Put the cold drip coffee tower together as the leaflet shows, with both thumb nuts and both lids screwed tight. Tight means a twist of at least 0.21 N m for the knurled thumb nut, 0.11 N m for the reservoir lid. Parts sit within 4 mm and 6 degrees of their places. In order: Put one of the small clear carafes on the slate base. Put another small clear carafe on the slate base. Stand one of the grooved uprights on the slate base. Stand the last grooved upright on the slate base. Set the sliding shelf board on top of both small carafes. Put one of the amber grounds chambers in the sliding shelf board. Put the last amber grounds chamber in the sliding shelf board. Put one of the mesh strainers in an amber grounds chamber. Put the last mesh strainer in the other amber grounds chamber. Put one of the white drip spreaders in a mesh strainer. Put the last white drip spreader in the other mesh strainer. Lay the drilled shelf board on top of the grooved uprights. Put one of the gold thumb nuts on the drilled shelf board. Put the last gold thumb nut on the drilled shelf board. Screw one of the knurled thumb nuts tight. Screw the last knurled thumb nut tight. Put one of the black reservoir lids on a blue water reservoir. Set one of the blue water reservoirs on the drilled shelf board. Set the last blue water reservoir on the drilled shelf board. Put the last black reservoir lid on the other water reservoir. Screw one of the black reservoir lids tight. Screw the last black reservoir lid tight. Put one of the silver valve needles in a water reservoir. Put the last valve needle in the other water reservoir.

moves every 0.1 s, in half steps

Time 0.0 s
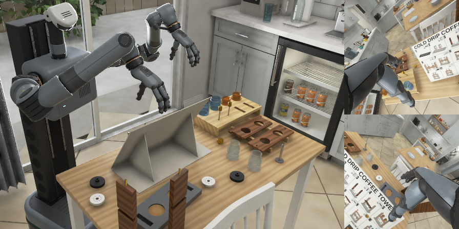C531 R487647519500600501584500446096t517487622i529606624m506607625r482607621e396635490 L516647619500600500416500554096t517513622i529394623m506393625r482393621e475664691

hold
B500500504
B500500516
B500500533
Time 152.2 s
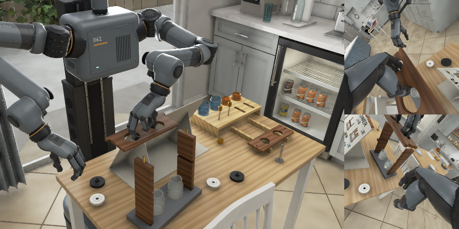C531 R425675458500600500598501482041t517518624i526575625m506576625r485576621e340584510 L482655484507600503574493567052t517488623i527419624m506419625r486457556e535619577

L492500496
L497500499500500500500
hold
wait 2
L497500503
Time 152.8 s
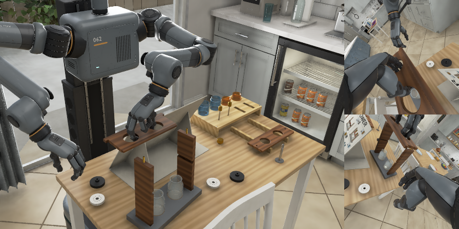C531 R425675458500600500598501482041t517518624i526575625m506576625r485576621e340584510 L481655484507600503574493567052t517488623i527419624m506419625r486457556e534619576

L494504506500502500500
L491510510
L489516512497502499500
L489524510
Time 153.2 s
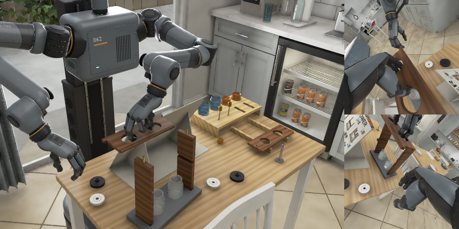C531 R425675458500600500598501482041t517518624i526575625m506576625r485576621e340584510 L479657485507600502574493566052t517488623i527419624m506419625r486457556e535621577

L491530510
L494538506
L499544503
L501550502
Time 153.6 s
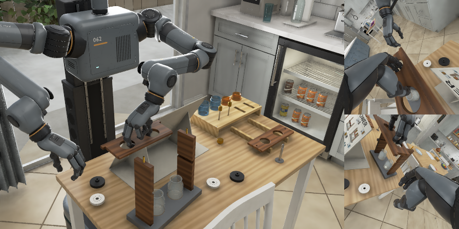C531 R425675458500600500598501482041t517518624i526575625m506576625r485576621e340584510 L478666487508600502575493566052t517488623i527419624m506419625r486457556e534625579

L501552502e498516507
L499554503500498500500
L499550504
L503548509500494500500
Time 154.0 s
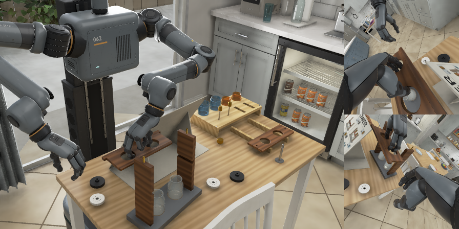C531 R425675458500600500598501482041t517518624i526575625m506576625r485576621e340584510 L478677487508600502574493567052t516488623i527419624m506419625r486457556e534629580

L510544511500490500500
L515540514500490500500
L516538516498490501500
L516532516500490500500
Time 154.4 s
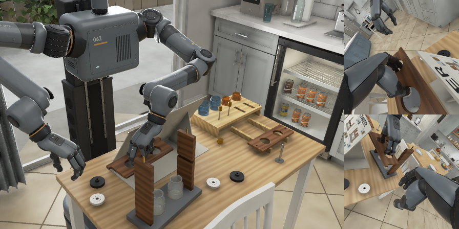C531 R425675458500600500598501482041t517518624i526575625m506576625r485576621e340584510 L481686490507600503569493572052t516488623i527419624m506419625r486457556e535634585

L515528514500490500500
L513522512
L513520512500498500500
L510516511
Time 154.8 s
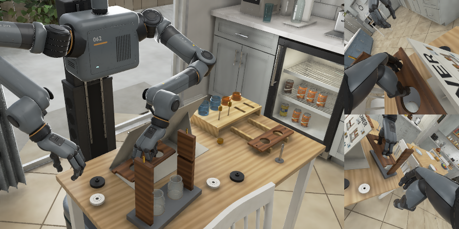C531 R425675458500600500598501482041t517518624i526575625m506576625r485576621e340584510 L484691493507600503565493575052t516488623i527419624m506419625r486457556e536637589

L510512509
L506508506
L504506505
hold
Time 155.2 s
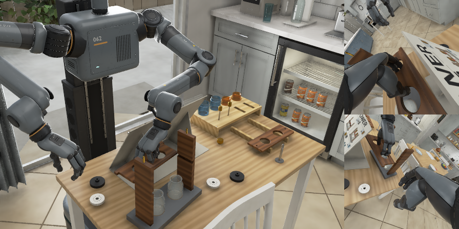C531 R425675458500600500598501482041t517518624i526575625m506576625r485576621e340584510 L485694494507600503565493575052t516488623i527419624m506419625r486457556e536637590

hold
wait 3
L499498498
L499498496
L496498495
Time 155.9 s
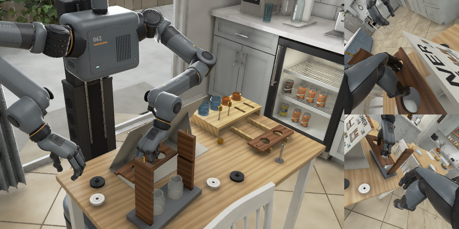C531 R425675458500600500598501482041t517518624i526575625m506576625r485576621e340584510 L485694494507600503565493575052t516488623i527419624m506419625r486457556e536637590

L496498495
L496498495497502499500
L498498494
L499498496500502500500
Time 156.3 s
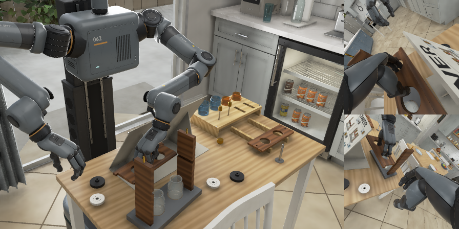C531 R425675458500600500598501482041t517518624i526575625m506576625r485576621e340584510 L484694492508600502566493575052t516488623i527419624m506419625r486457556e536637589

L501498497500504500500
L503498497
L505498496500502500500
L505500496500504500500
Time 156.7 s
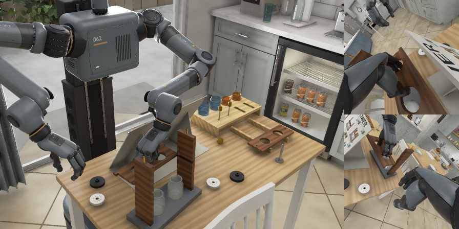C531 R425675458500600500598501482041t517518624i526575625m506576625r485576621e340584510 L485693492508600502568493573052t516488623i527419624m506419625r486457556e535637588

L505500496
L503498497500502500500
L503498497500502500500
L506498498500504500500
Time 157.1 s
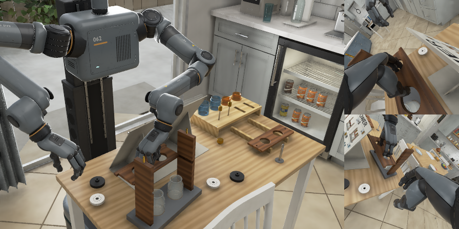C531 R425675458500600500598501482041t517518624i526575625m506576625r485576621e340584510 L486693491508600502570493572052t516488623i527419624m506419625r486457556e535636587

L506498498
L506500500
L505500502
L504500505
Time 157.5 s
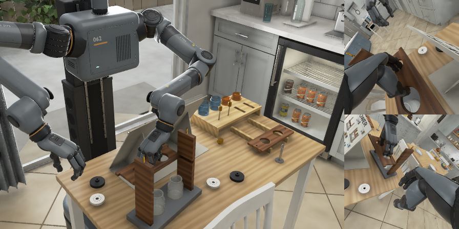C531 R425675458500600500598501482041t517518624i526575625m506576625r485576621e340584510 L487693491508600502570493571052t516488623i527419624m506419625r486457556e535636588

L504498505
L504498505
hold
L501498502
